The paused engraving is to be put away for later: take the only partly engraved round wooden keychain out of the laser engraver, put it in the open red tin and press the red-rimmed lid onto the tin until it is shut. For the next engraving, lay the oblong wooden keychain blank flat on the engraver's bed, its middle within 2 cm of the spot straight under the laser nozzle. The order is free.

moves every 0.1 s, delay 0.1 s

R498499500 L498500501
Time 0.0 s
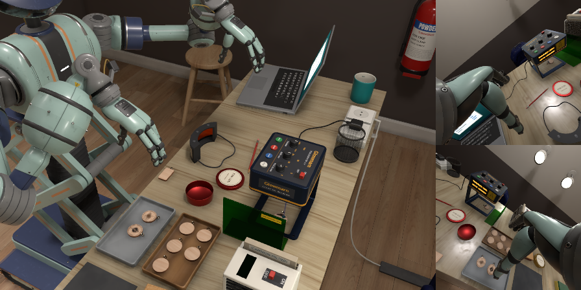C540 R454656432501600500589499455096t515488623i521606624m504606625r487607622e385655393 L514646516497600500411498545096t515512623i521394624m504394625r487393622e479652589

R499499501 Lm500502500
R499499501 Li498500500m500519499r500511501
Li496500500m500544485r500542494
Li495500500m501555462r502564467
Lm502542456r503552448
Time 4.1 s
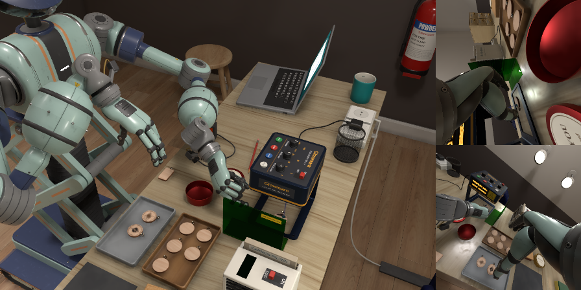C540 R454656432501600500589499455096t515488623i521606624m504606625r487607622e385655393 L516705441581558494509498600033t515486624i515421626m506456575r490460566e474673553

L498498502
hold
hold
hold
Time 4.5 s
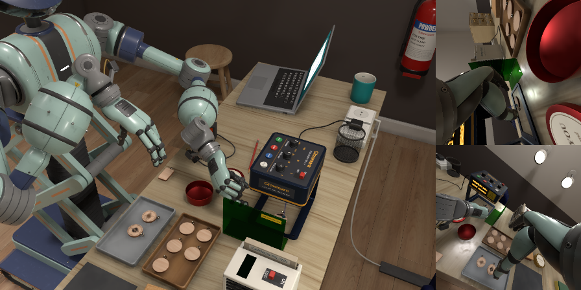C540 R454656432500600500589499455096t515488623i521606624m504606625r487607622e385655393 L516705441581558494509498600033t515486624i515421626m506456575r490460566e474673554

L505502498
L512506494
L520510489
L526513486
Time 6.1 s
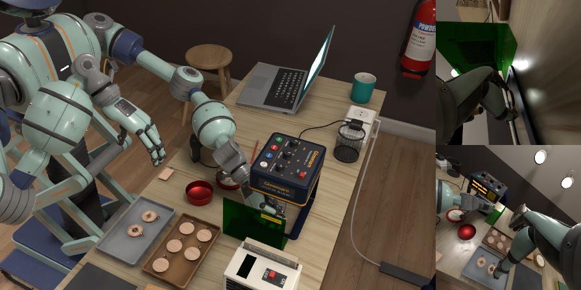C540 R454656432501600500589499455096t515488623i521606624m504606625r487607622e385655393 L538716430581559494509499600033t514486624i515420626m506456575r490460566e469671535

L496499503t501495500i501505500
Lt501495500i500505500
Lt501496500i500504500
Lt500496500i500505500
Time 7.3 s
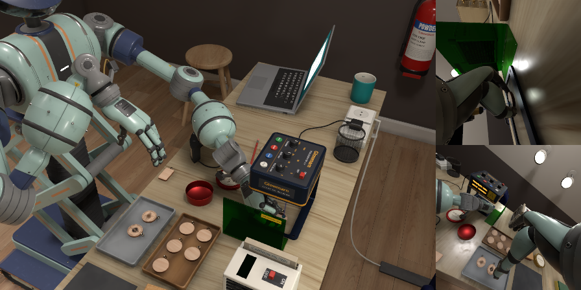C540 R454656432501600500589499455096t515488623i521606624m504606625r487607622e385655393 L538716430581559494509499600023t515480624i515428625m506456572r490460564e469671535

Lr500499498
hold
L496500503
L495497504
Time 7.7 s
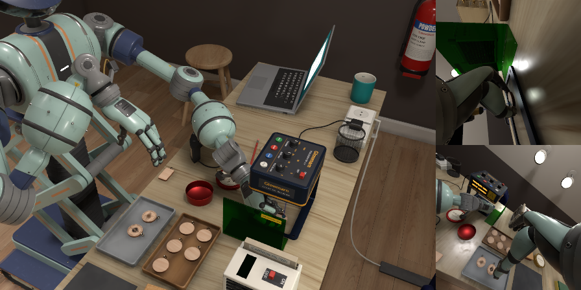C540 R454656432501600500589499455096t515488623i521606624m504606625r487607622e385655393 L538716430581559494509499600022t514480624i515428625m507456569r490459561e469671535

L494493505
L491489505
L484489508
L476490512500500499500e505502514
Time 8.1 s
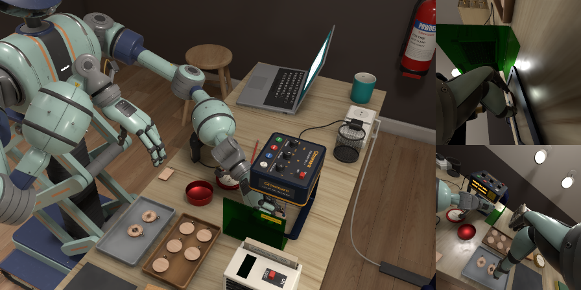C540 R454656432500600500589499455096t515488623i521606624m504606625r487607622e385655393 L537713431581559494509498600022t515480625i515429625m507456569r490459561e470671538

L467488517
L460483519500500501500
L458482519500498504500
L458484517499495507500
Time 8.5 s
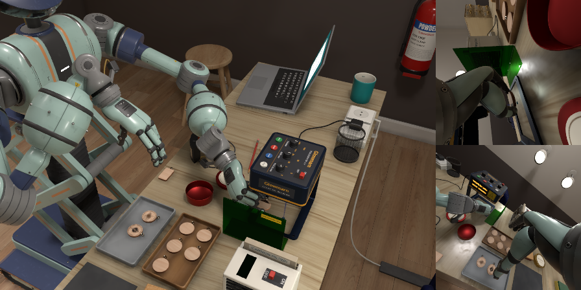C540 R454656432500600500589500455096t515488623i521606624m504606625r487607622e386655393 L524708437581559494509499600022t515480625i515429625m507456569r490459561e474672549

L462488514498492511500
L467491512498490513500
L473494510498489515500
L477495508498488515500
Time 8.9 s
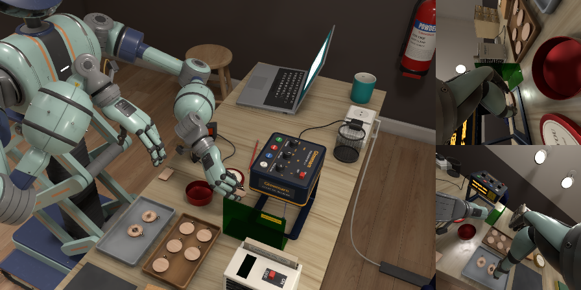C540 R454656432500600500589499455096t515488623i521606624m504606625r487607622e386655394 L509704444572569500499502600022t515480625i515429625m507456569r490459561e474674554

L478497507498488515500e498500491
L476498507498489515500
L477497508498489515500
L478497508498489515500
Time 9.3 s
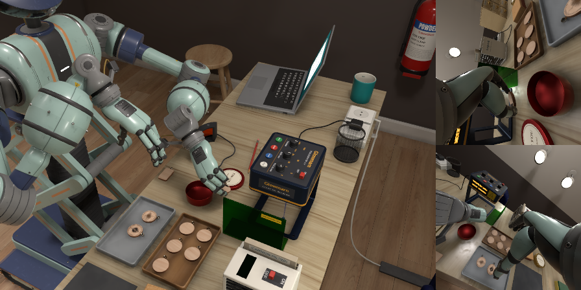C540 R454656432500600500589499455096t515488623i521606624m504606625r487607622e386655394 L499703447555583507482503598022t515480625i515429625m507456569r490459561e474675552

L479497507498489515500
L479497507498489515500
L481496506498490514500
L483496506498492512500
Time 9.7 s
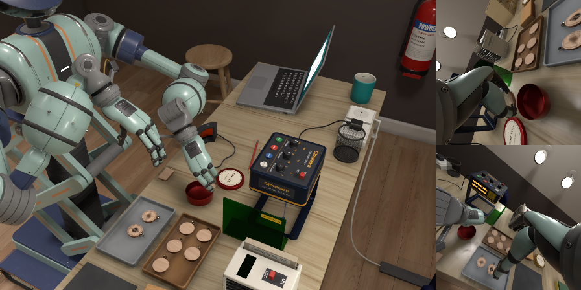C540 R454656432500600500589499455096t515488623i521606624m504606625r487607622e386655394 L490703450534593512466501594022t515480625i515429625m507456569r490459561e472677550

L488498505499494508500
L493499503500496505500
hold
hold
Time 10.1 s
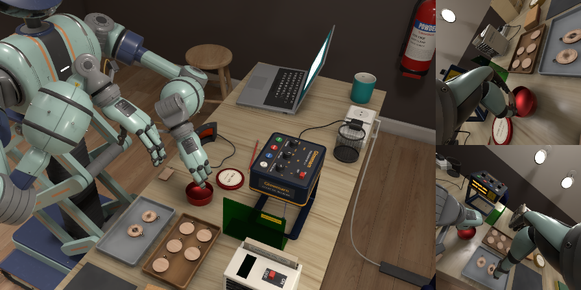C540 R454656432501600500589499455096t515488623i521606624m504606625r487607622e386655394 L485702452520597512457498590022t515480625i515429625m507456569r490459561e471678550

L499499501500500500500
hold
hold
L499503500
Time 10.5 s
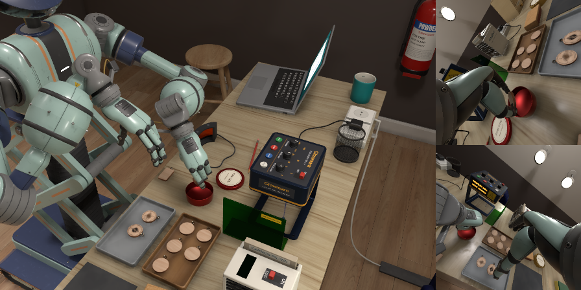C540 R454656432500600500589499455096t515488623i521606624m504606625r487607622e386655394 L485702452519597512457497590022t515480625i515429625m507456569r490459561e471678550

L500508500
L500512500
L500513500
L499513500
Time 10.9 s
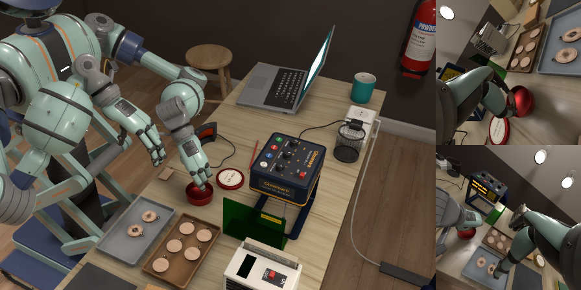C540 R454656432501600500589499455096t515488623i521606624m504606625r487607622e386655394 L485705452519597512457497590022t515480625i515429625m507456569r490459561e471680550

L499510500
L499507500
L500504500
L499502501
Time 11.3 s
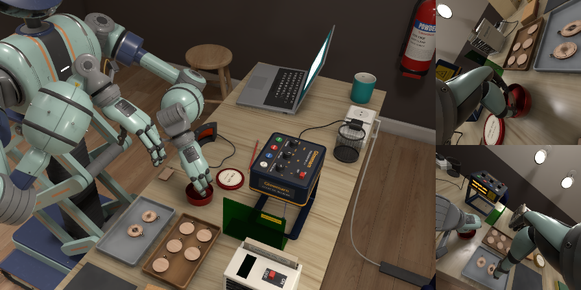C540 R454656432500600500589499455096t515488623i521606624m504606625r487607622e386655394 L485710452519597512457497590022t515480625i515429625m507456569r490459561e470682550

hold
hold
hold
L499500500t500497500i500502500
L499501500t500501500i500501500
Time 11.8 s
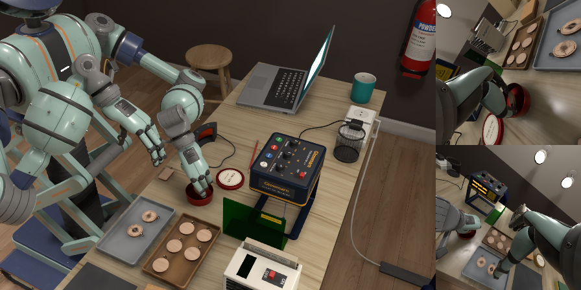C540 R454656432501600500589499455096t515488623i521606624m504606625r487607622e386655394 L485711452520597512457497590022t515480625i515429625m507456569r490459561e470682551

Li500499500
L498499501t500501500
L499494501t500501500i500499500
L499488501i500499500
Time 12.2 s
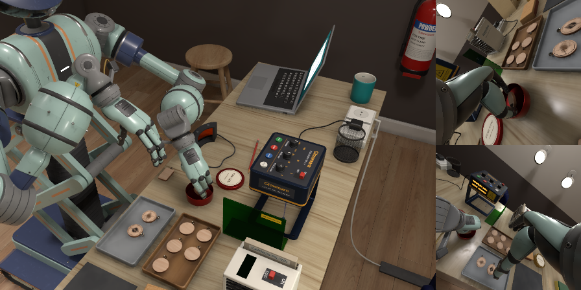C540 R454656432500600500589499455096t515488623i521606624m504606625r487607622e386655394 L485711452520597512457497590024t515481625i515427626m507456569r490459561e470683551

L497480503t500503500i500496500m500500501r500500501
L493476506t500502500m500500503r500501503
L491477509m500500504r500501504
L490482509m500500504
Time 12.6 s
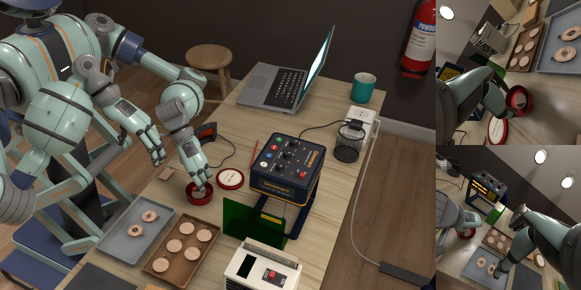C540 R454656432500600500589499455096t515488623i521606624m504606625r487607622e386655394 L484704453520597512457497590028t515483625i515424626m507457570r490459562e471680550

L493490506r500500502
hold
hold
hold
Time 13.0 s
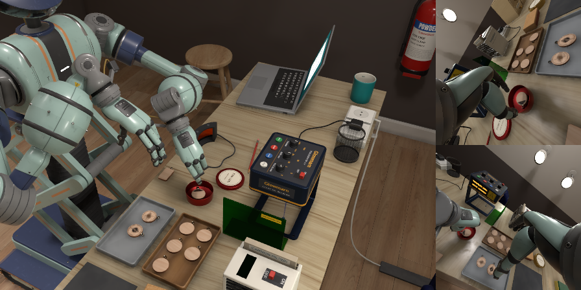C540 R454656432501600500589499455096t515488623i521606624m504606625r487607622e386655394 L482700455520597512457497590028t515483625i515423626m506457574r490460566e472679551

L498499500
hold
L498499500
L498499500
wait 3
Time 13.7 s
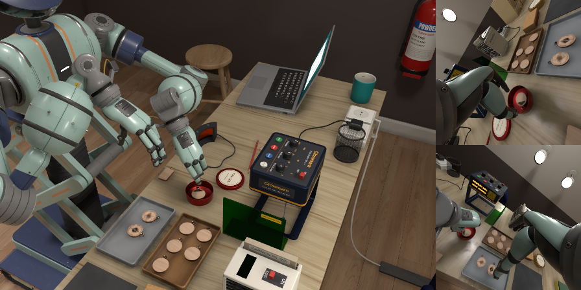C540 R454656432501600500589499455096t515488623i521606624m504606625r487607622e386655394 L482700455520597512457497590029t515483625i515423626m506457574r490460566e472679551

Lt500501500i500498500
Lt500507501i499491501
Lt500517501i499481501
Lt500524499i500477499
Lt500522498i501481497
Lt500513497
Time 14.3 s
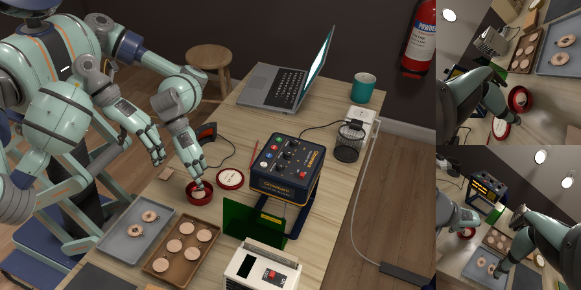C540 R454656432501600500589499455096t515488623i521606624m504606625r487607622e386655394 L482700455520597512457497590059t515503625i515401626m506457574r490460566e472678551

hold
hold
hold
hold
hold
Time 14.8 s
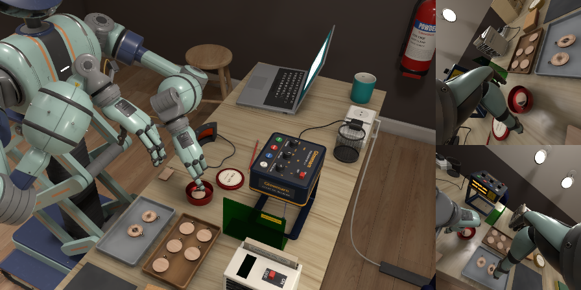C540 R454656432501600500589499455096t515488623i521606624m504606625r487607622e386655394 L482700455519597512457497590071t515512623i515395624m506457574r490460566e472679551

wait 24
L495500503502497498500t501491502i500503501
L491501507504494496500t500487501i499507501
L486502510506491494500t500486501i500510501e498497490
L485503512507489492500t500489496i500510500e498495487
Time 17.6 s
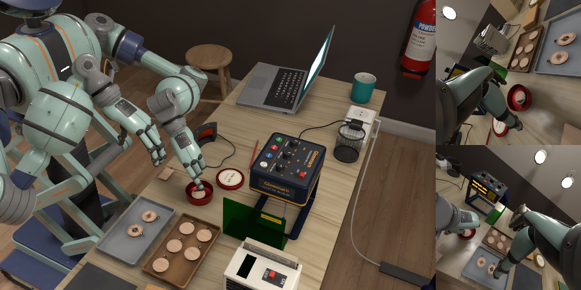C540 R454656432500600500589499455096t515488623i521606624m504606625r487607622e386655394 L480700456521596516453496588062t515505624i515399625m506457574r490460566e471678550

L484504512508488491500t500489489i500507499e499490484
L484505513509487491500t501488484i500506494e500486483
L484503513509487491500t501491486i500508489e500483482
L483502513509487491500t500496492i500509485e499481480
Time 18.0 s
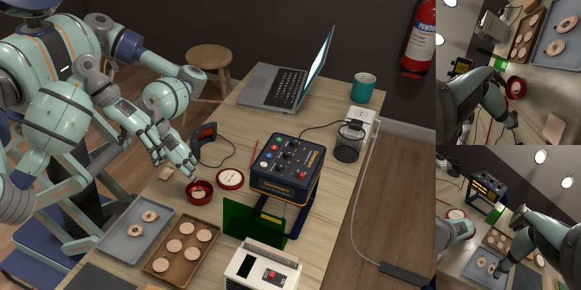C540 R454656432500600500589499455096t515488623i521606624m504606625r487607622e386655394 L475702462529591530438493578040t516488615i515411625m506457574r490460566e471674544

L482503512509487492500t500496497i501509487e501467477
L482503512509487492500t500498500i500501501e502446474
L484504513509487491500t501490498i501508500m500500498r500500498e497437470
L485504513508486491500t500499499i500501497m500500501r500500501e490442469
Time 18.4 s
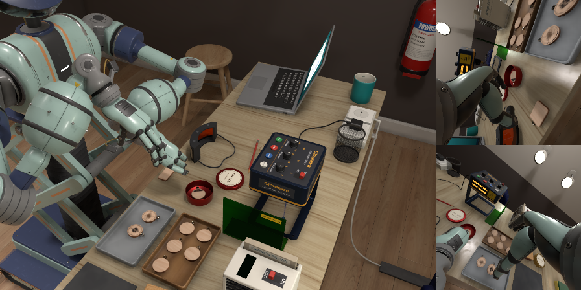C540 R454656432500600500589499455096t515488623i521606624m504606625r487607622e385655393 L468703468532582547424493565028t516482607i516422610m506457574r490460566e472660534

Re501503501 L485506513508486492500t500501500r500500501e482455467
L485508512508487493500i500498497e479467469
L487512509506490494500e482485476
L491516506504493496500i500501500e488503484
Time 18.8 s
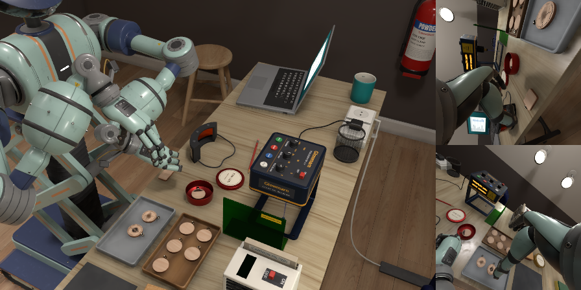C540 R454656432501600500589499455096t515488623i521606624m504606625r487607622e385655394 L463706474532571563412497548026t516481606i516424608m506457574r490460566e465639521

L495514504e495509493
L498510502e499508498
Le501507501
L499500500
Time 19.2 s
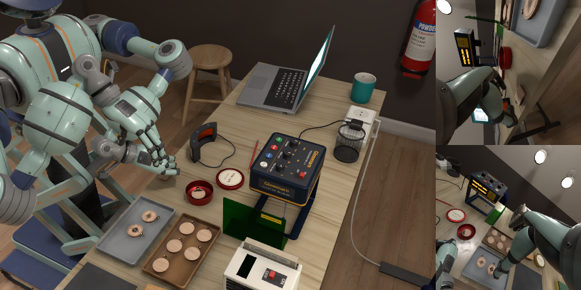C540 R454656432500600500589500455096t515488623i521606624m504606625r487607622e386656394 L461711476530568567409498542026t516482607i516424608m506457575r490460566e462640516

hold
hold
hold
hold
L499500501
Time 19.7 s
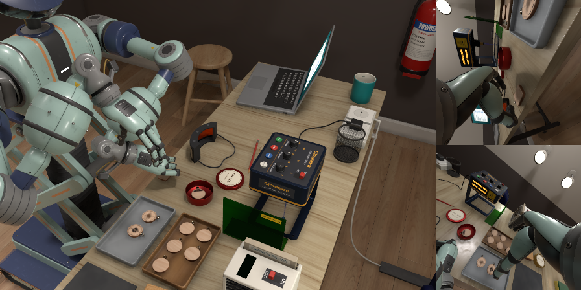C540 R454656432501600500589499455096t515488623i521606624m504606625r487607622e386656394 L461712476530568567410498543026t516482607i516424608m506457575r490460566e462641516

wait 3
L499503501
L499507501
L499511501e502514500
L499512501e501516501
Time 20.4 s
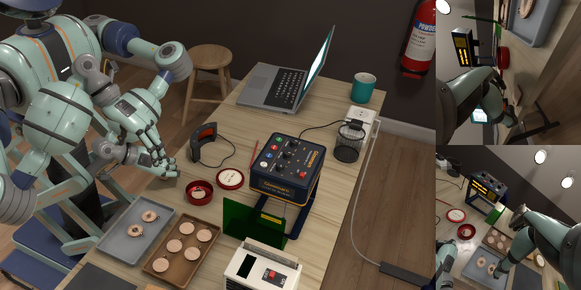C540 R454656432501600500589499455096t515488623i521606624m504606625r487607622e386656394 L461713476530568567410498543026t516482607i516424608m506457575r490460566e462642516

L498510502e500514500
L497508502500501500500e500509500
L499505501e500507500
L499503501e500507500
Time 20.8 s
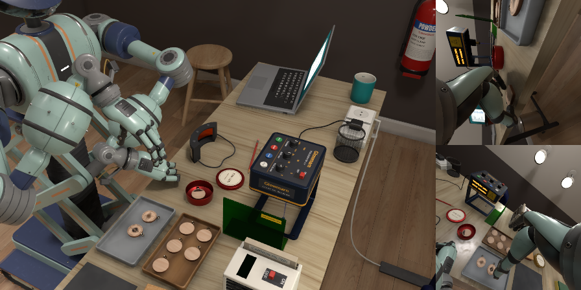C540 R454656432501600500589499455096t515488623i521606624m504606625r487607622e386655394 L461718477531568567410498543026t516482607i516424608m506457575r490460566e462646516

L500501501
hold
hold
L499501501
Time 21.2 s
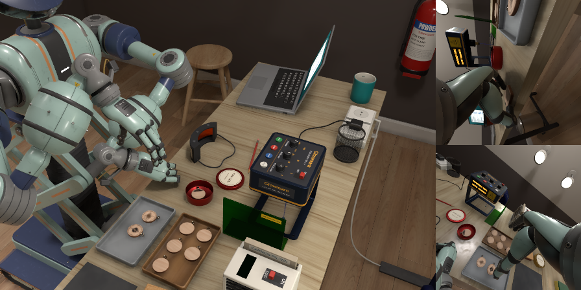C540 R454656432501600500589499455096t515488623i521606624m504606625r487607622e386656394 L461718477531568567410498543026t515482606i516425607m506457575r490460566e462647516

Lt501499500i500501500
L499500501t502495500i501505500
L498499501
L498498501
Lt501498500i501505500
Li500505500
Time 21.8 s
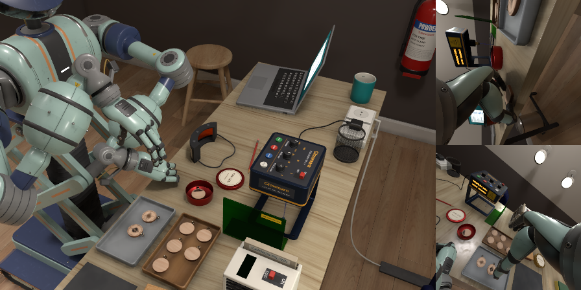C540 R454656432500600500589499455096t515488623i521606624m504606625r487607622e386656394 L461718477531568567410498543019t517477606i517429607m506457575r490460566e462647516

Lt499504500
Li500504500
Li500505500
L499501500
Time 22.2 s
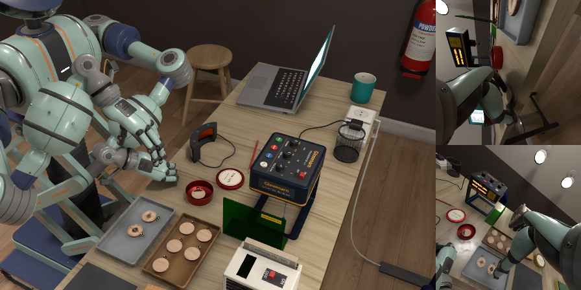C540 R454656432500600500589499455096t515488623i521606624m504606625r487607622e386656394 L461718477531568567410498543019t516479606i517434607m506457575r490460566e462647516

Li500505500
L499501501i500505500
Li500501500
Lt500497500i500502499m500500498r500500498
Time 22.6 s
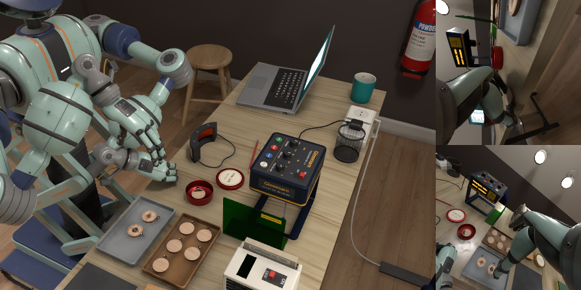C540 R454656432501600500589499455096t515488623i521606624m504606625r487607622e386656394 L461718476531568567410499543018t516481606i518439608m507457575r490460566e462647516

Lt501495499i501502498m500500497r500500497
Li501504498m500500497
L498500501m500500497r500500497
L499497501m500500497r500500497
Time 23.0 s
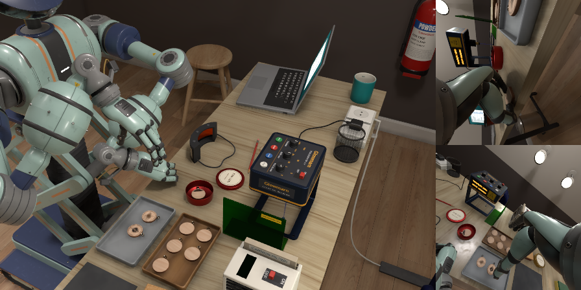C540 R454656432501600500589499455096t515488623i521606624m504606625r487607622e386656394 L461718477531568567410499543016t516478607i518437608m507457572r490460564e462647516

L500487500m500500497e501491501
Re500500501 L502477499i500505499m500500497r500500497e501481501
L506467496500502499500t499499499i500504499m500500497r500499498
L512465493500505500500
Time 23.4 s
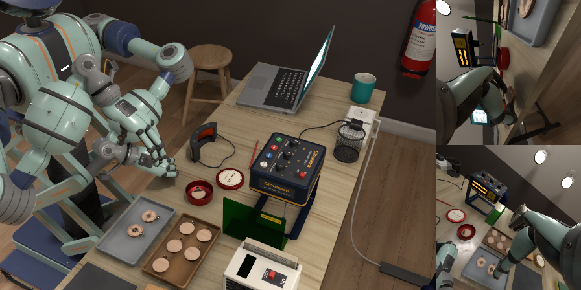C540 R454656432500600500589499455096t515488623i521606624m504606625r487607622e386655394 L462712476531568567410498544016t517478607i518437608m507456568r490460560e462643517

L519471490501511499500m500499500r500499500e509489513
L523482488501516499500m500500501e513500518
L524491488501519498500e513501519
L524495487501520498500e509494515
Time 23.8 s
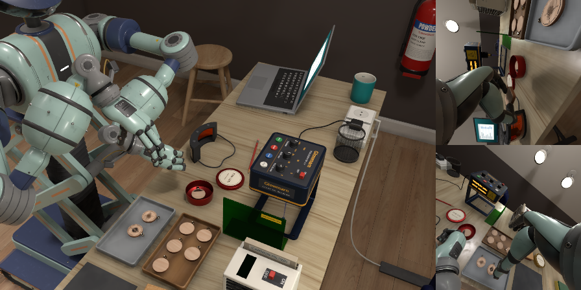C540 R454656432500600500589499455096t515488623i521606624m504606625r487607622e385655393 L471701471543567561419499559017t517478607i518438608m507456567r490459559e465636522

L523497486501520498500i501504498r500500501
L523497485501520498500i501505498e510498517
L523498486500520498500t499498499m500500499r500500499
L524499488500519499500t499497499m500499498
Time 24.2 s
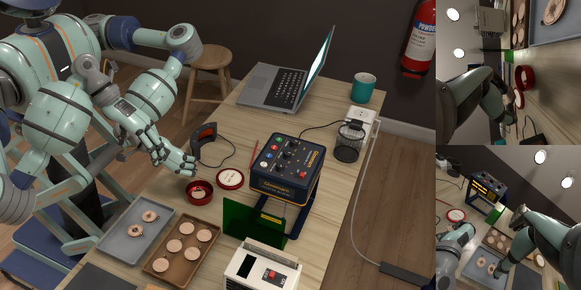C540 R454656432501600500589499455096t515488623i521606624m504606625r487607622e386655394 L481700463561564547439499579016t517478607i518438608m507456567r490459560e469633528

L524498489501519499500r500499498
L524497488501520498500m500499498
L523498489500520498500r500499499
L523499489500519499500e512512526
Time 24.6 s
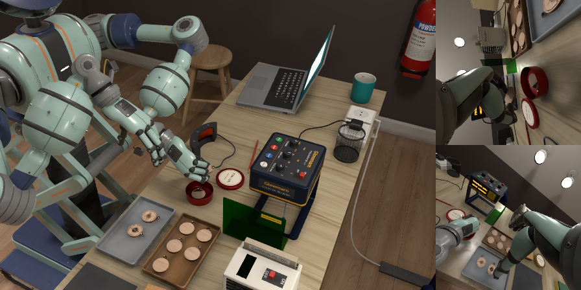C540 R454656432501600500589499455096t515488623i521606624m504606625r487607622e386655394 L492700457573562529464499593017t516478607i518437608m507455565r490458558e473631536

L527500488501519499500
L531502487501519498500
L536504483500517498500
L538509481500512499500
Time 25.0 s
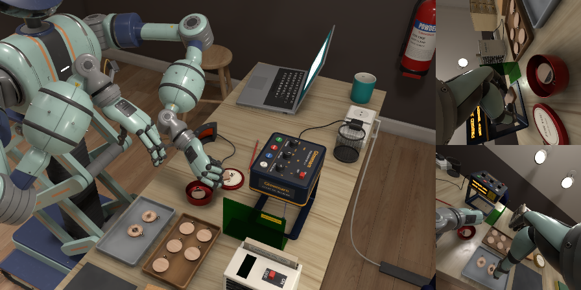C540 R454656432500600500589499455096t515488623i521606624m504606625r487607622e386655394 L504700450580560509490498599017t516478607i518438608m507455565r490457558e477633546

L536512482500507500500e498515489
L530512485
L520508490
L511505495
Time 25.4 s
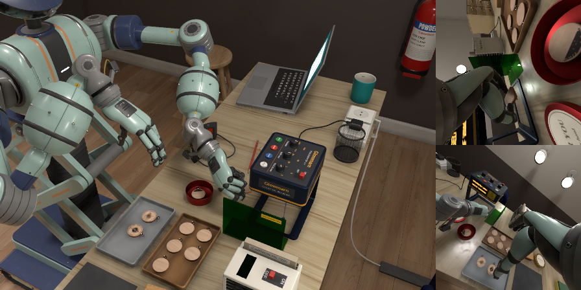C540 R454656432500600500589499455096t515488623i521606624m504606625r487607622e386656394 L518705443580560502499498600017t516478607i518438608m507455565r490457558e477637545

L504502498499500500500t500499498
Lt500500499i501504498m500501501r500501501
Lm500501502
Lt499499499r500501502
